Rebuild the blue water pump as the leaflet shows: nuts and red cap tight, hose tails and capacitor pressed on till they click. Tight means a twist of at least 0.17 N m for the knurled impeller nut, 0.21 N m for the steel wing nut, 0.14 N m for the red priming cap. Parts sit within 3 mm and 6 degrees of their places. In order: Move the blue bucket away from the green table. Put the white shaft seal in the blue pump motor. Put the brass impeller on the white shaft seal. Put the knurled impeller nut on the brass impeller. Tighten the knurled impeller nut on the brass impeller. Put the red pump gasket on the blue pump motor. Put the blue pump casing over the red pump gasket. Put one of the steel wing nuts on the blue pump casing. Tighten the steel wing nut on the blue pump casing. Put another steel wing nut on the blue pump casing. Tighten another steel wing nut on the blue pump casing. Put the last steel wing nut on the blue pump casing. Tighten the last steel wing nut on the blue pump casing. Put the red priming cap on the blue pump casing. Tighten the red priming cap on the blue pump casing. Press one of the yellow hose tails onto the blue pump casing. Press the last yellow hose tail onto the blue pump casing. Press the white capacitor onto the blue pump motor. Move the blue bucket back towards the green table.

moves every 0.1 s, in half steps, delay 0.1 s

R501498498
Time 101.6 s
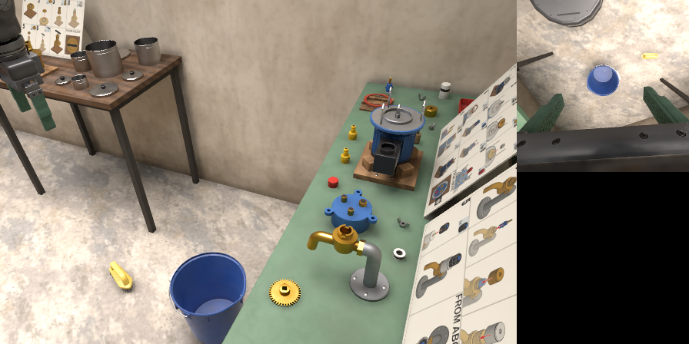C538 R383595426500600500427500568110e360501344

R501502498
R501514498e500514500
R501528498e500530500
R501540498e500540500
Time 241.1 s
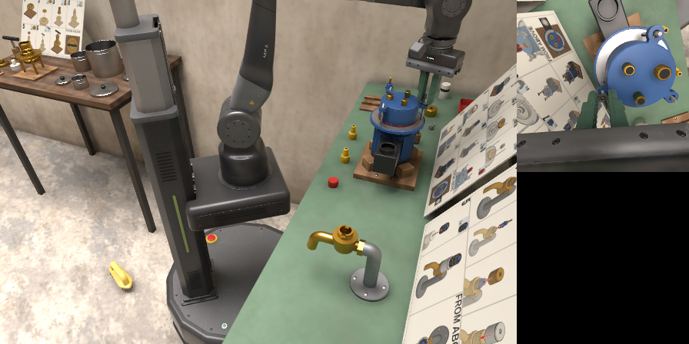C538 R596620469500600500445500583014e509534488

R500498500500614500500
R500498500500614500500
R500498500500614500500
R500498500500614500500
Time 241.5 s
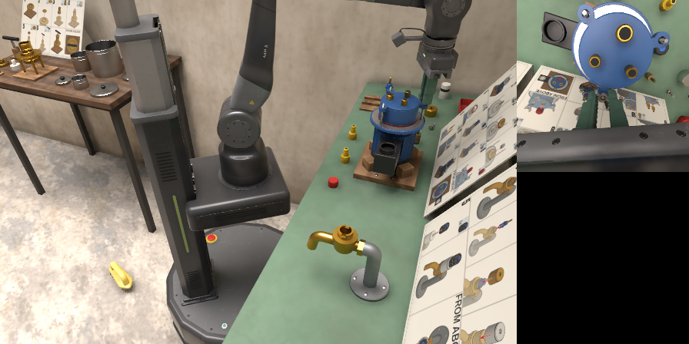C538 R596620469500600500526500596014e509534488

R500498500500614500500
R500498500500614500500
R499498502500614500500
R499498502500614500500
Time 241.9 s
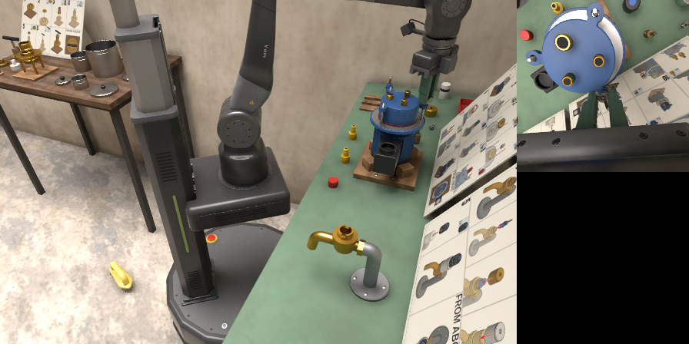C538 R596620469500600500590500544014e509534488

R500498500500614500500
R500500500500614500500
R500500500500614500500
R500500500500614500500
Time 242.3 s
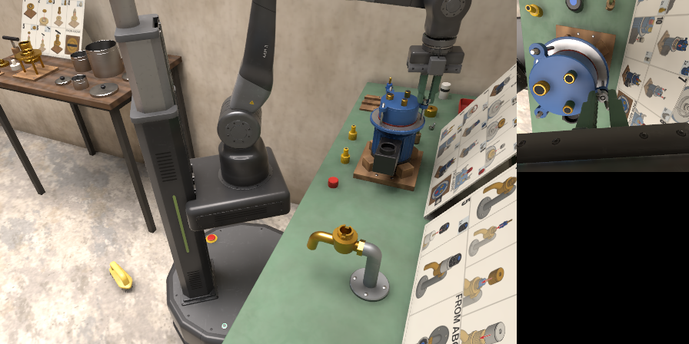C538 R596620469500600500592500461014e509534488

R500500500500614500500
R499500502500614500500
R499500502500606500500
R499500502500566500500
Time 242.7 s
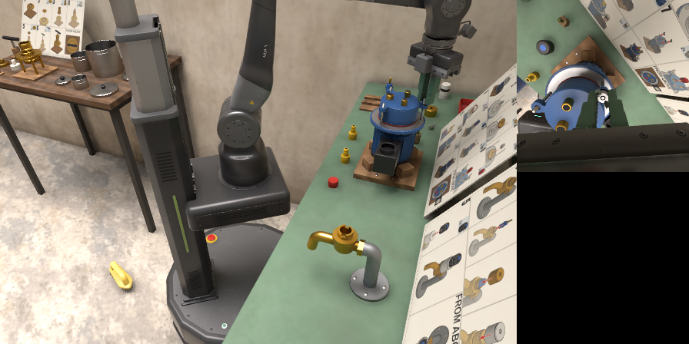C538 R596620469500600500532500405014e509534488

R499500502500524500500
hold
hold
R499500502500496500525
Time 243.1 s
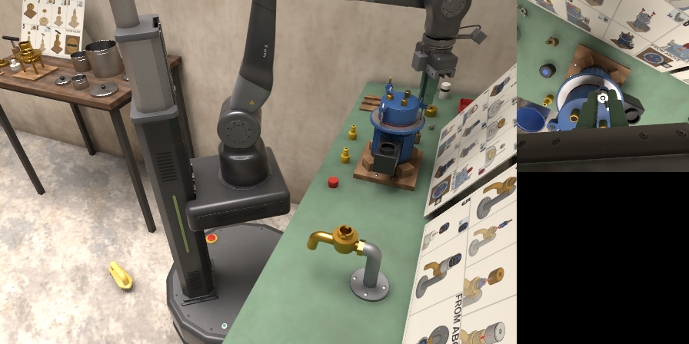C538 R596620469500600500512500401014e509534488

R500500500500484500500
R500500500500446500500
R500498500500408500500
R497498501500388500500
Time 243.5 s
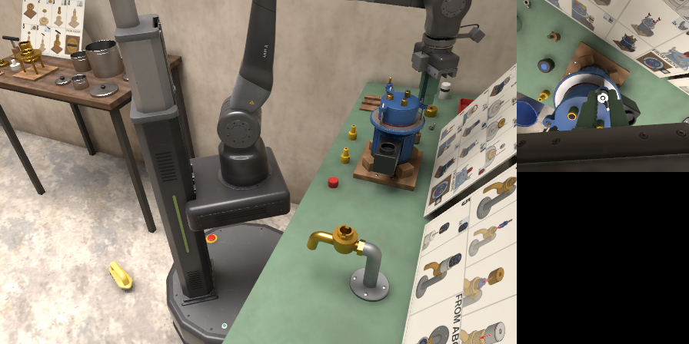C538 R596620469500600500538500408035e509534488

R497498501500386500500
R498500499500386500500
R498500499500386500500
R498498499500388500500
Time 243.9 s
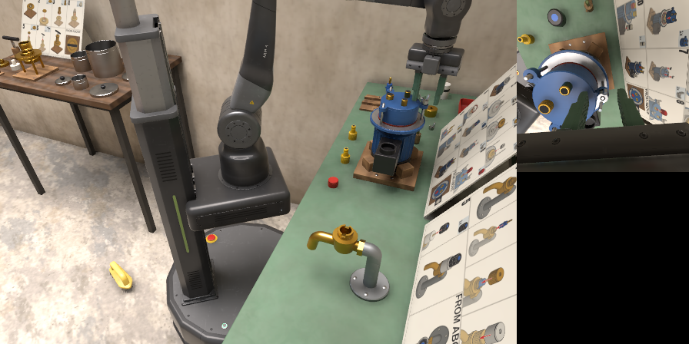C538 R596620469500600500595500468039e509534488

R497498501500388500500
R497498501500386500500
R497498501500386500500
R498498499500386500500
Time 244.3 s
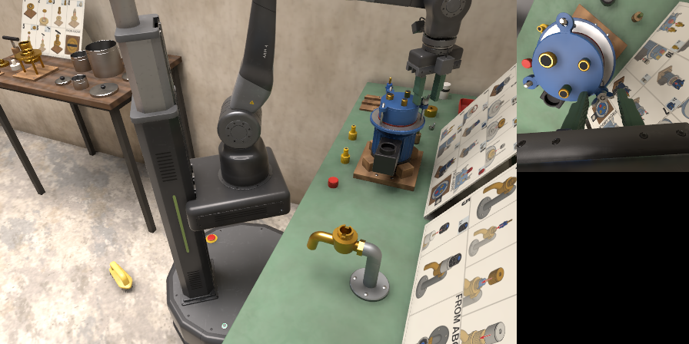C538 R596620469500600500587500550039e509534488

R498498499500388500500
R498500499499388502500
R498500499500386500500
R500500500500386500500
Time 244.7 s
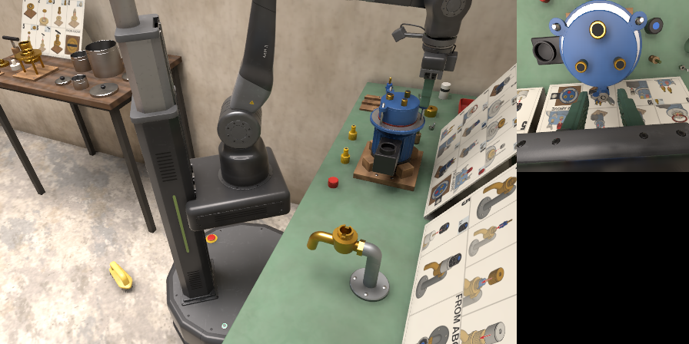C538 R596620469499600500520500598039e509534488

R497498501500388500500
R497498501500388500500
R497498501500386500500
R499500502500386500500
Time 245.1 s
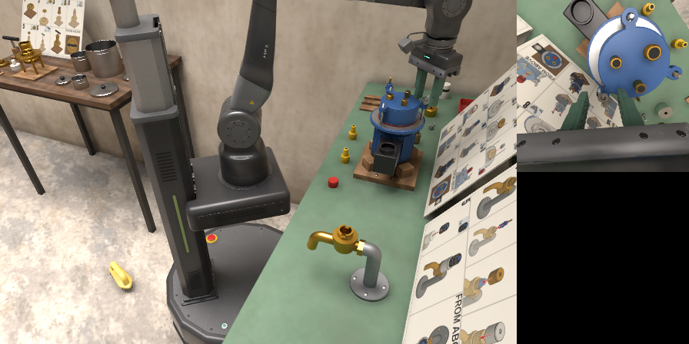C538 R596620469500600500440500580039e509534488

R499500502500386500500
R500500500500388500500
R498498499500388500500
R498498499501386498500
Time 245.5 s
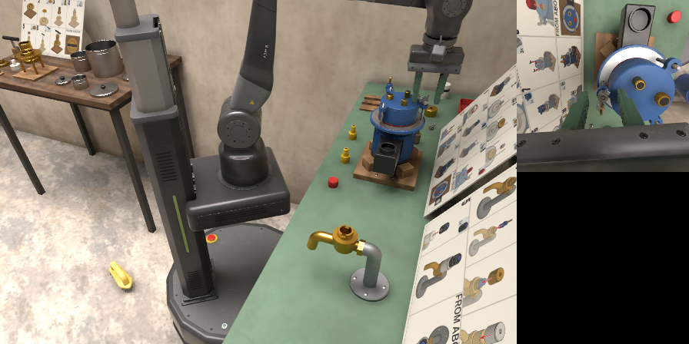C538 R596620469499600500400499507039e510534488

R497498501501386498500
R497500501500388500500
R498500499500388500500
R500498500500386500500
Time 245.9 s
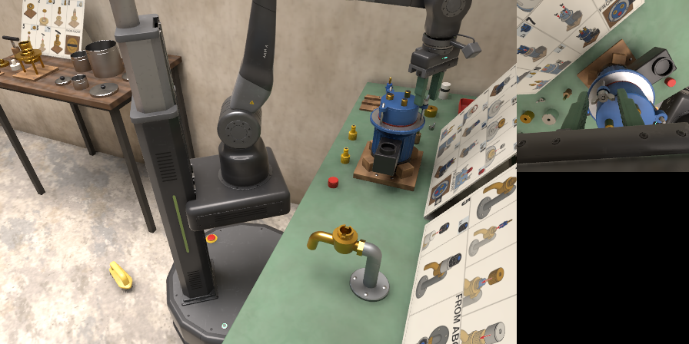C538 R596620469500600500429500430039e509534488

R497498501500394500467
R497500501500434500500
R498500499500476500500
hold
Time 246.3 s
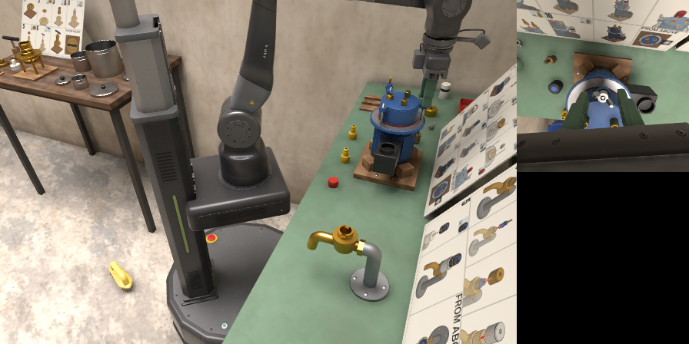C538 R596620469500600500482500402039e510534488

hold
hold
R497498501500508500500
R497498501500548500500
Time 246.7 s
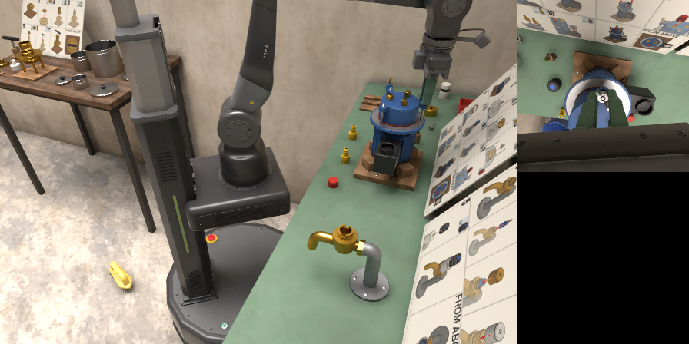C538 R596620469500600500482500402014e510534488

R497500501500590500500
R497500501500610500500
R499500502500614500500
R499500502498614499500
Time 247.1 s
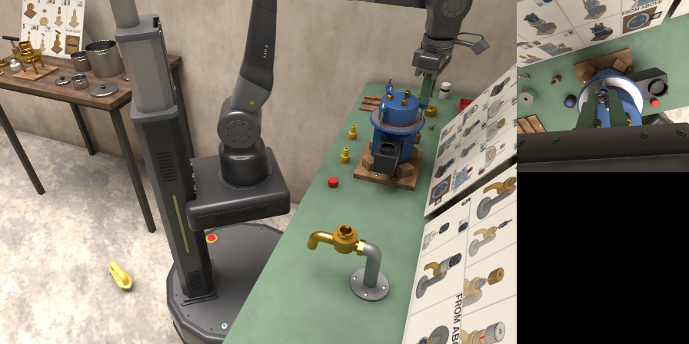C538 R596620469500600500425500433014e510534488

R499500502498614499500
R498500499500614500500
R498500499500614500500
R498498499500614500500
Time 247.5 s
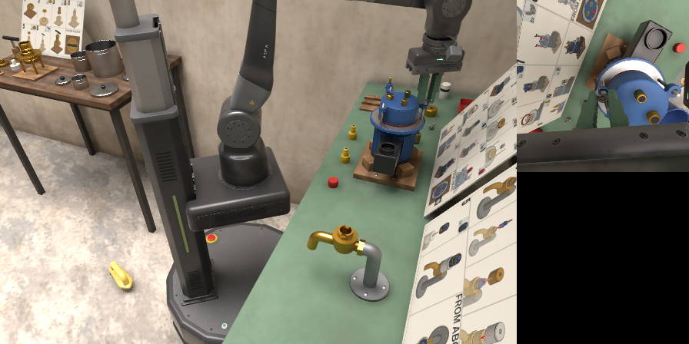C538 R596620469500600500401500512014e509534488

R498498499500614500500
R498498499500614500500
R499498502500614500500
R500498500498614499500
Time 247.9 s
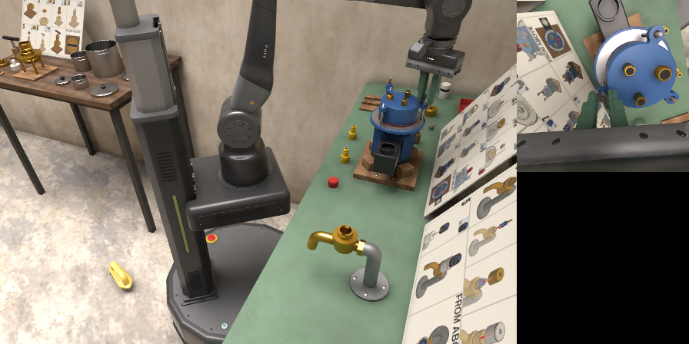C538 R596620469500600500444500583014e509534488

R500498500498614499500
R499498502500614500500
R497498501500614500500
R498498499498612499500
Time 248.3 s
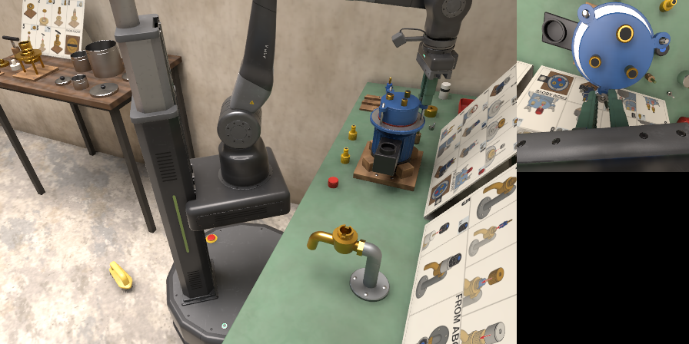C538 R596620469500600500526500597014e509534488

R498498499498614499500
R500500500500614500500
R500500500500614500500
R500498500500614500500
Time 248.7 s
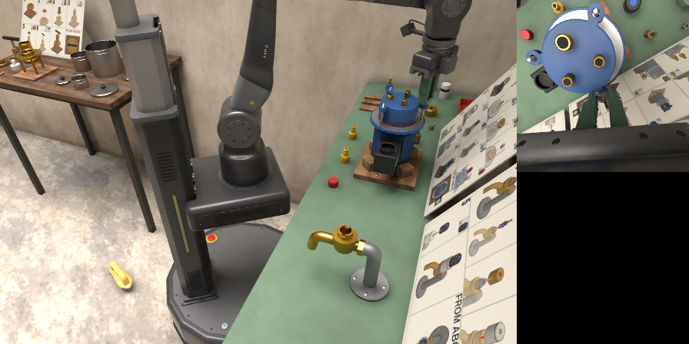C538 R596620469500600500590500544014e510534488

R498498499498614499500
R498498499498614499500
R498498499500614500500
R498498499500614500500
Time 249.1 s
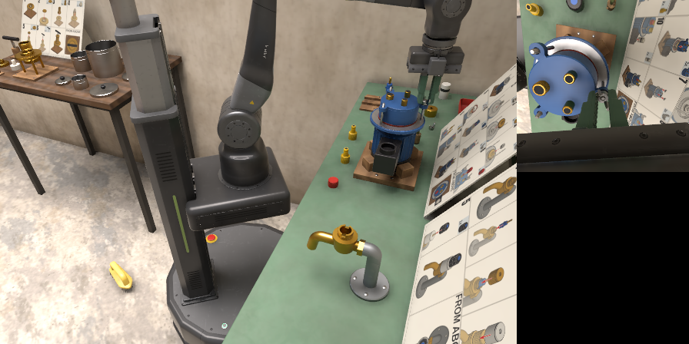C538 R596620469500600500592500462014e509534488

R498498499500614500500
R498498499500614500500
R498498499500606500500
R498498499500566500500
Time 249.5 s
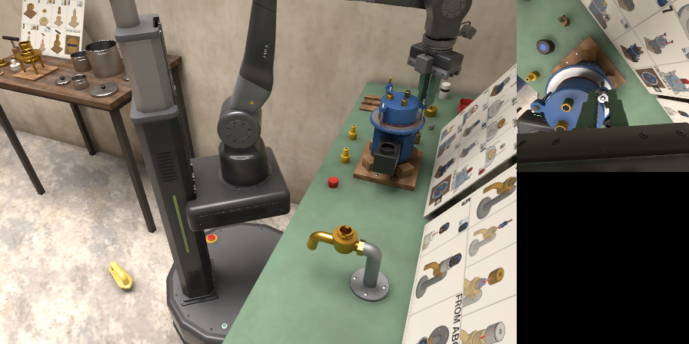C538 R596620469500600500532500405014e509534488

R498498499500524500500
hold
hold
R498498499500496500525
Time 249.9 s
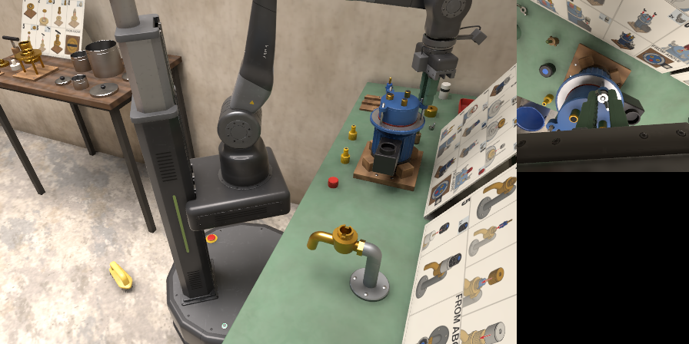C538 R596620469500600500513500401014e509534488

R498498499500484500500
R498498499500448500500
R498498499500410500500
R497500501500392500500
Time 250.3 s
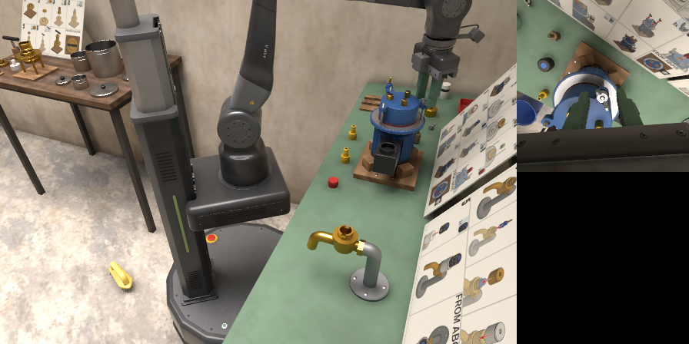C538 R596620469500600500539500408039e509534488

R497500501500388500500
R499500502500386500500
R500498500500386500500
R500498500500388500500
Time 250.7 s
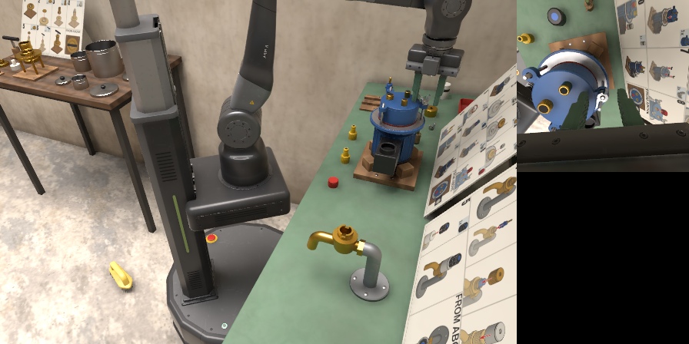C538 R596620469500600500595500468039e510534488

R497498501500388500500
R497500501500388500500
R497498501500388500500
R500498500500388500500
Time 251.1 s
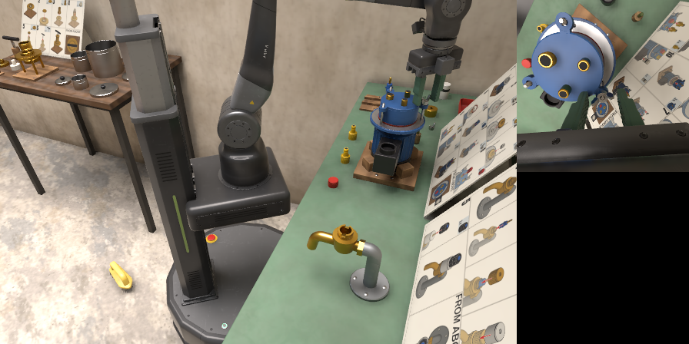C538 R596620469500600500587500550039e509534488

R500498500500388500500
R498498499500388500500
R497498501500396500467
R497500501500434500500
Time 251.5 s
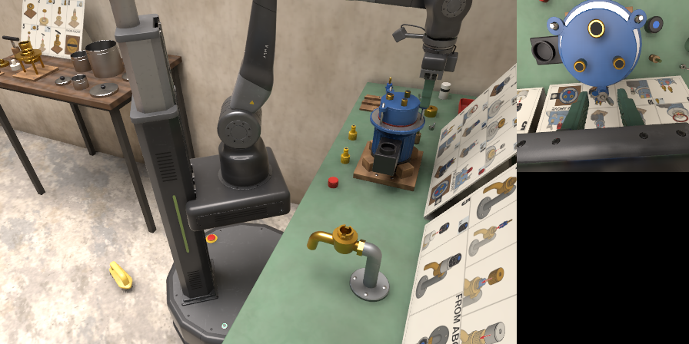C538 R596620469500600500522500598039e509534488

R498500499500476500500
hold
hold
hold
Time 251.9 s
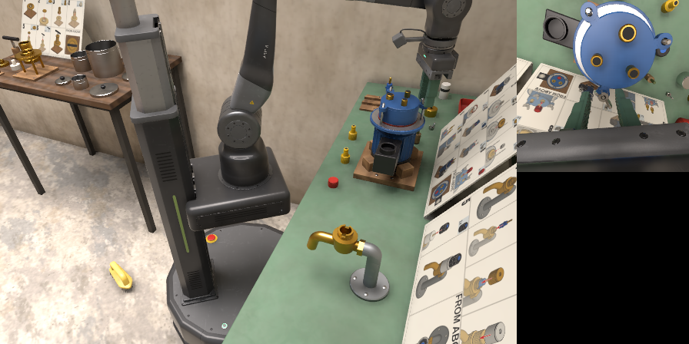C538 R596620469500600500502500600015e509534488

hold
hold
R498498499500506500500
R498498499500542500500
R498498499500582500500
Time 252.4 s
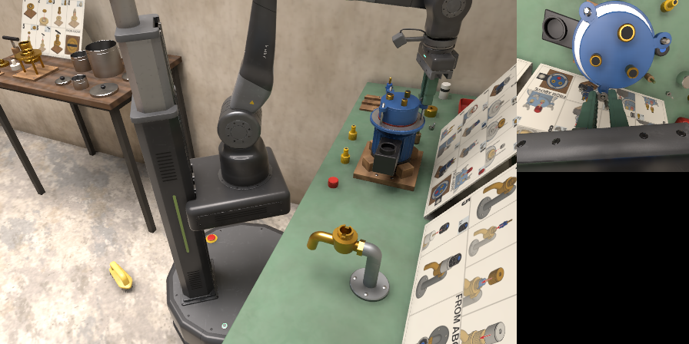C538 R596620469500600500508500600014e509534488

R498498499500600500500
R498498499500602500500
R497498501500602500500
R497500501500604500500
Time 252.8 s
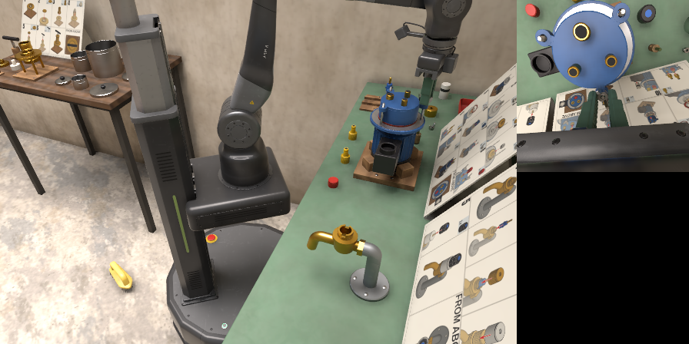C538 R596620469500600500573500569014e509534488

R497500501500604500500
R497500501500600500500
R499500502500582500500
R499498502500566500500
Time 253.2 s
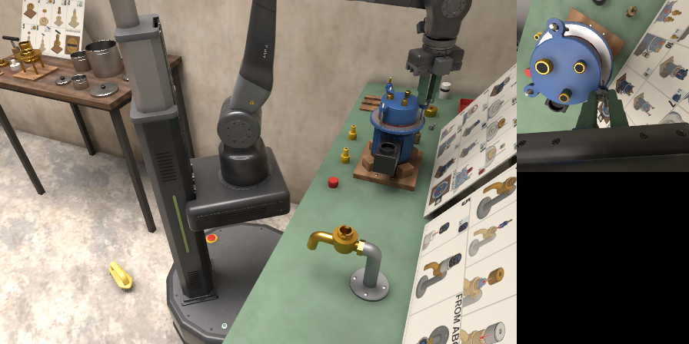C538 R596620469500600500600500501014e509534488

R499498502500558500500
R499498502500556500500
R499498502500556500500
R499498502501556498500
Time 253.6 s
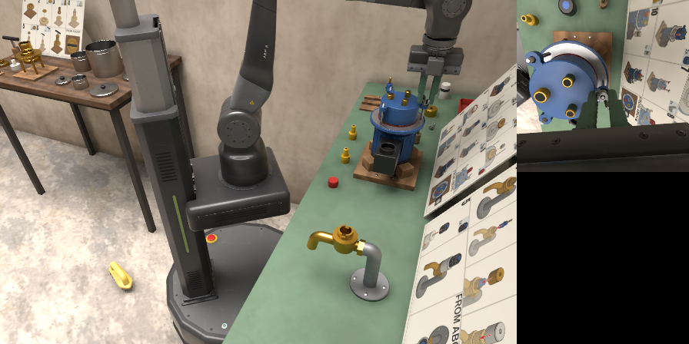C538 R596620469499600500591501459014e510534488

R499498502501556498500
R499498502501554498500
R499498502500540500500
R500498500500528500500
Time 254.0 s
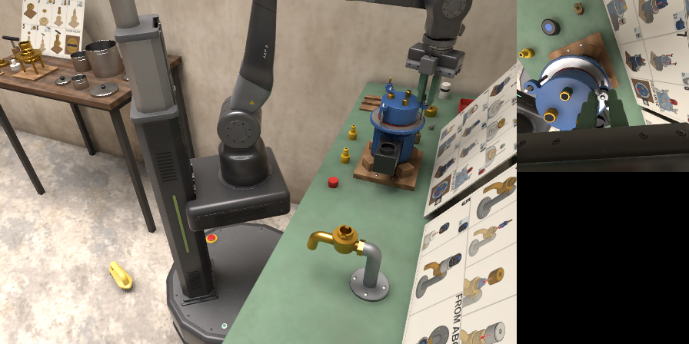C538 R596620469500600500569500428014e510534488

R500498500499522497500
R500498500499520497500
R500498500500520500500
R500498500500520500500
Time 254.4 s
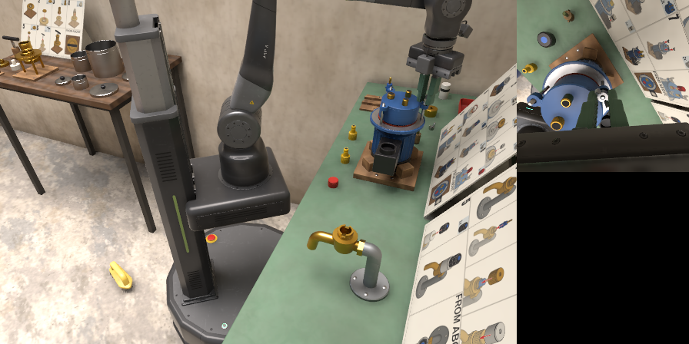C538 R596620469500600500557500418014e510534488

R500498500499520497500
R500498500499520497500
R500498500500520500500
R500498500500520500500
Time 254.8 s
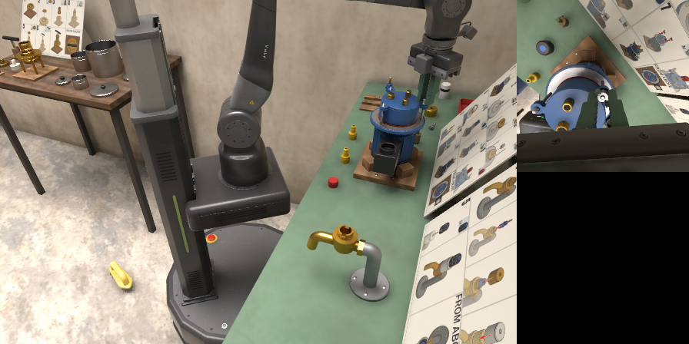C538 R596620469500600500546500411014e510534488

R500498500499520497500
R500498500499520497500
R498498499500494500500
hold
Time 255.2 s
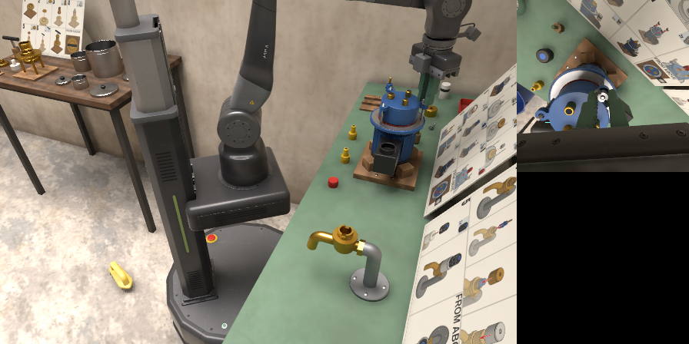C538 R596620469500600500536500407014e510534488

hold
R498498499500500500500
hold
R498500499500502500500
R499500497500508500500
R501500498500514500500
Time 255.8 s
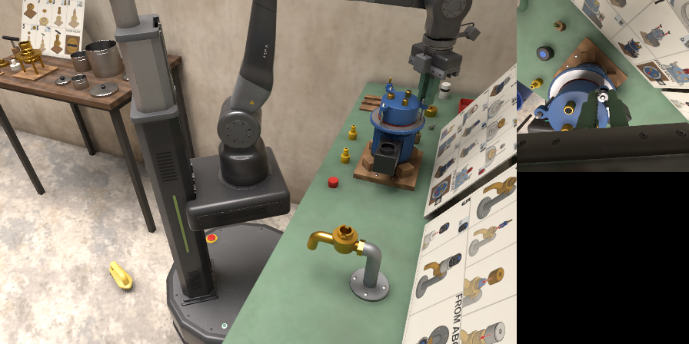C538 R596620469499600500540501408014e510534488

R501500498498518499500
R501498498498516499500
hold
hold
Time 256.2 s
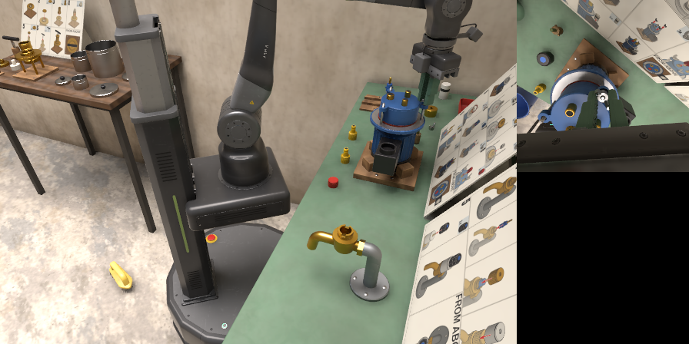C538 R596620469499600500531500405014e510535488

hold
R499498497501502498500
hold
hold
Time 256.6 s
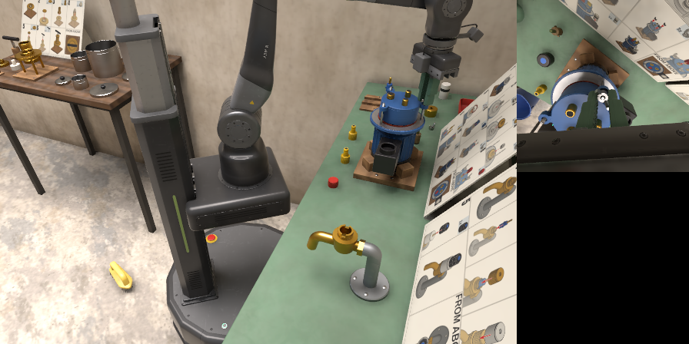C538 R596620469500600501530501405014e509534488

hold
hold
hold
hold
hold
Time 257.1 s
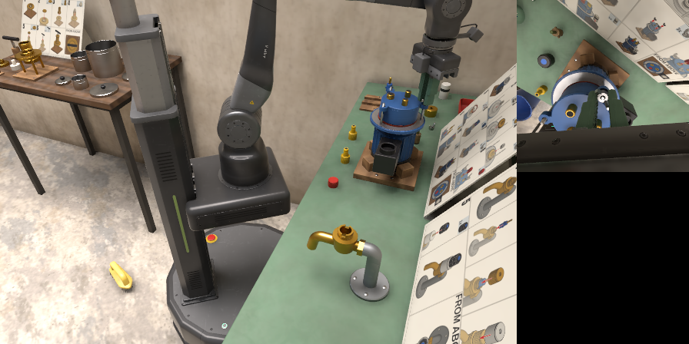C538 R596620469500600501530501405014e509534488

hold
hold
hold
hold
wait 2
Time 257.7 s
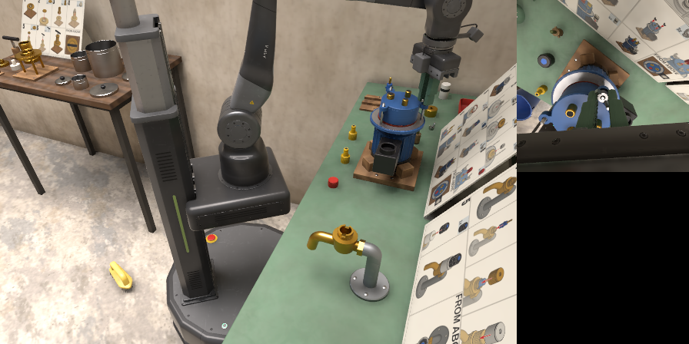C538 R596620469500600501530501405014e509534488

hold
hold
hold
hold
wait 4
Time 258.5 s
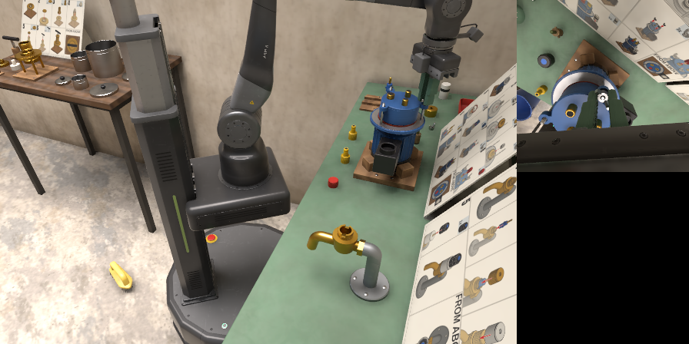C538 R596620469500600501530501405014e509534488

hold
hold
hold
R499500497
hold
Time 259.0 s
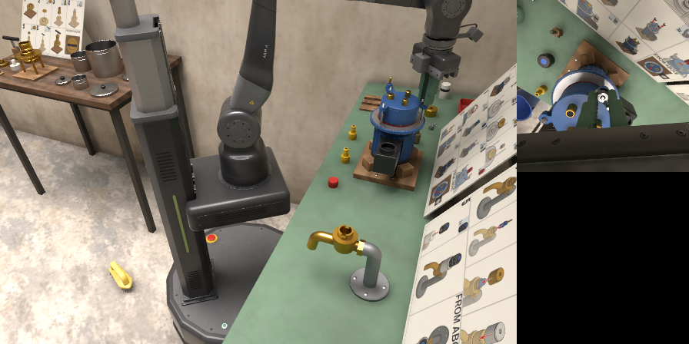C538 R596620469500600501530501405014e509534488

hold
hold
hold
hold
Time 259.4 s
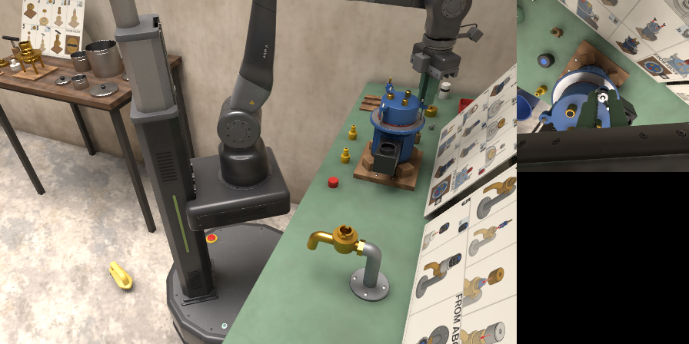C538 R596620469500600501530501405014e509534488

hold
hold
hold
hold
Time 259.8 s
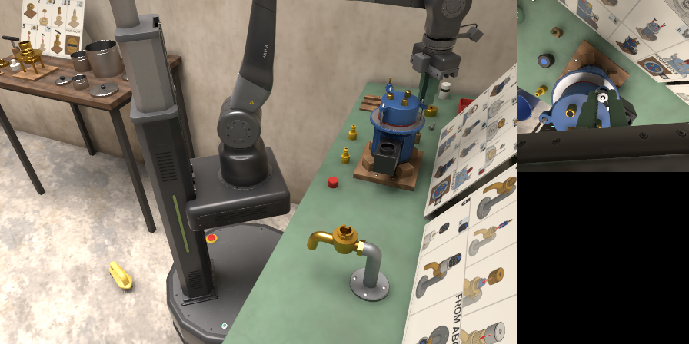C538 R596620469500600501530501405014e509534488

hold
R498498499500500500500
hold
hold
hold
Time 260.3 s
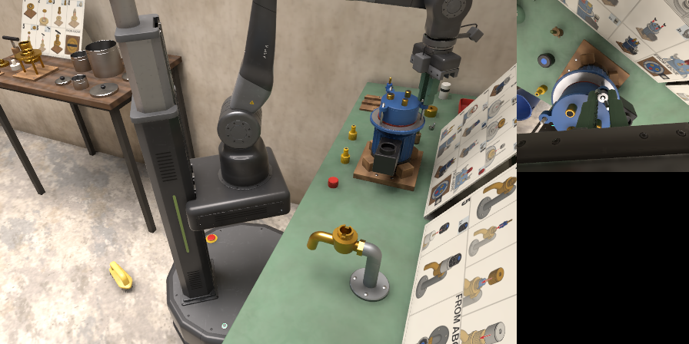C538 R596620469500600501530501405014e509534488

R498498499500500500500
hold
hold
hold
R498498499500502500525
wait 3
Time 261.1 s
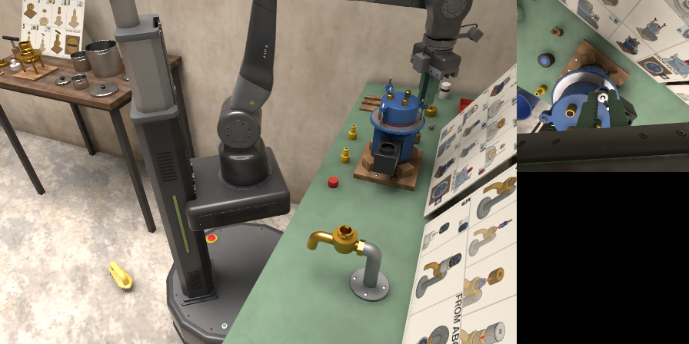C538 R596620469500600501530501405016e510534488

hold
hold
hold
R500484500498500499500
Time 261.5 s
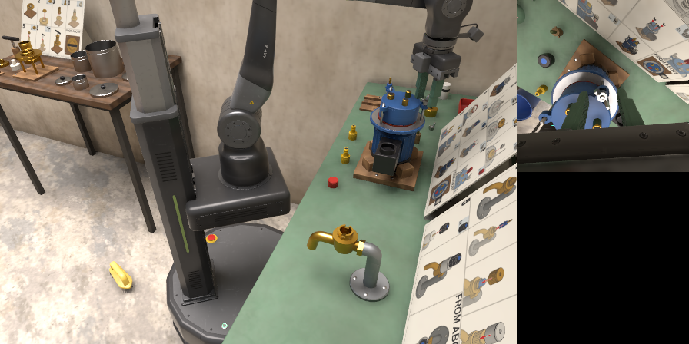C538 R596620469500600501530501405039e509534488

R502468501
R511460516500488500500
R521462537500472500500
R528488549500450500500
